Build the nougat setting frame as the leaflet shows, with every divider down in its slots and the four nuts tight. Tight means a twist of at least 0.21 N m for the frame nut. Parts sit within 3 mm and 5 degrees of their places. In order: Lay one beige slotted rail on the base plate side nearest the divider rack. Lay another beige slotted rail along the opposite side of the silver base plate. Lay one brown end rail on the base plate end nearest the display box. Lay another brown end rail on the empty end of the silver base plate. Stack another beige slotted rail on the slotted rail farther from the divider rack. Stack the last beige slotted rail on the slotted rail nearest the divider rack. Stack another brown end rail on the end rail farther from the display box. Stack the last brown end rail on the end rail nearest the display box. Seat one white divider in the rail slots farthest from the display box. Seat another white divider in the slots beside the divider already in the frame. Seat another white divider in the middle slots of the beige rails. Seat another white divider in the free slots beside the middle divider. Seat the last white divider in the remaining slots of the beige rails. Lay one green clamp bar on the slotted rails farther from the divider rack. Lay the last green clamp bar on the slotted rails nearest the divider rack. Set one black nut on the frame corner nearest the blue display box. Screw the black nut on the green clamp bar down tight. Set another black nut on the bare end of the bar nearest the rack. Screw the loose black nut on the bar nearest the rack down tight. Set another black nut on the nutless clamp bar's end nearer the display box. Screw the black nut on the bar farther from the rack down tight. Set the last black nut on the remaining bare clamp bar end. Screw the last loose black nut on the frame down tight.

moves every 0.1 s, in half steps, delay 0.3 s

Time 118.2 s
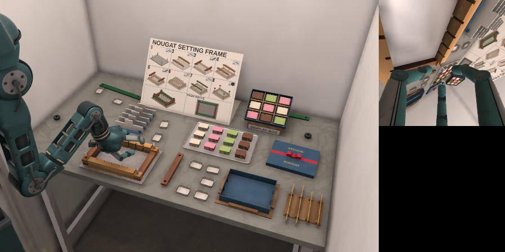C539 R451731505559563549524427565047t500468652i528516652m472516652e381709443

R532500490447458485500
R532498493445456494500
R530496494444456499500
R530496491447454504500
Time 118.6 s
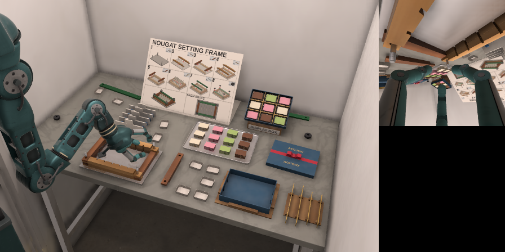C539 R459732503556572541489457590047t500468652i528516652m472516652e386709448

R530496491450452508500
R530498491452448511500
R529502493457446515500
R530504491462442516500
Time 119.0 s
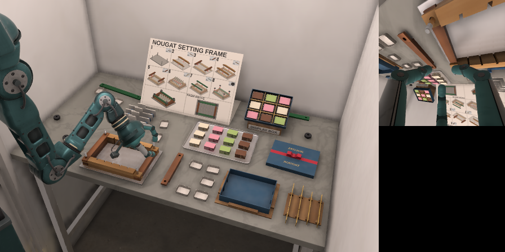C539 R465731501542587527457492590047t500468652i528516652m472516652e394708457

R534504489465440516500
R537506487469442521500
R542510486472446526500
R545518489478460525500
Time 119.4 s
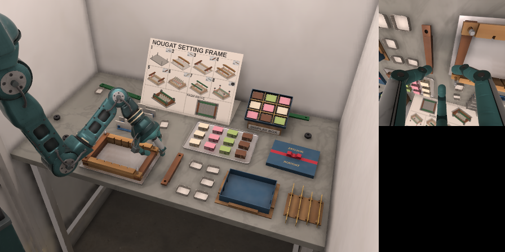C539 R471732499522597513423509564047t500468652i528516652m472516652e401707462

R545524489486474519500
R530526491493488512500
R514522495
R503514498500502500500
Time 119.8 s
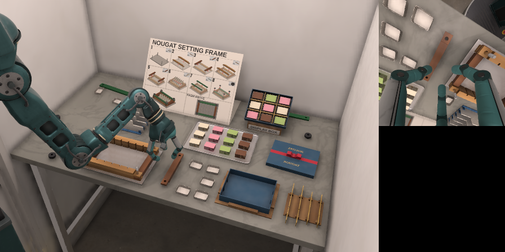C539 R480736496502600501407501536047t500468652i528516652m472516652e412703467

hold
hold
hold
R499512503
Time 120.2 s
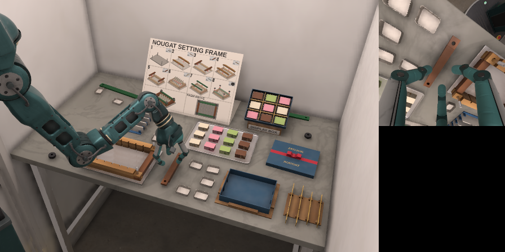C539 R482739495500600500406500535047t500468652i528516652m472516652e414702467

R499524503
R500536500
R502542499
R502536499
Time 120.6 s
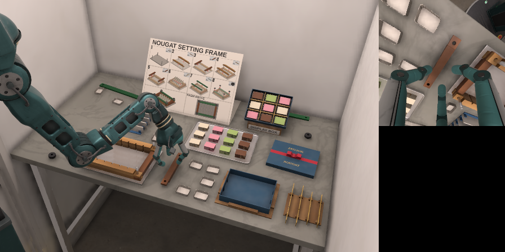C539 R482742495500600500406500535047t500468652i528516652m472516652e413703466

R500526500
R498518501
R498514501
R498508501
